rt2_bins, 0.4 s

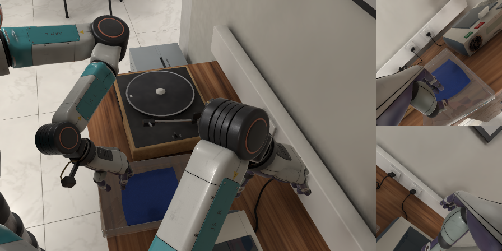R 573 -277 332, 0 0 -100, 100 0 0, 93, tips 15 -10 122, 21 103 119, 4 105 123, -13 105 119, -28 101 98. L 321 -38 78, 0 0 -100, -100 3 0, 21, tips 16 -29 122, 21 -66 123, 4 -66 123, -12 -67 120, -28 -69 108. Camera 288 -572 865, 26 64 -72, 95 -30 7

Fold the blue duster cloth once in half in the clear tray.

0 128 128 128 128 128 128 0 128 128 128 128 128 128 128 128 128 128 128 128 128 128 128 135 128 98 128 128 126 197 128 128 128 128 128 128 128 128 128 128 128 128 128 128 128
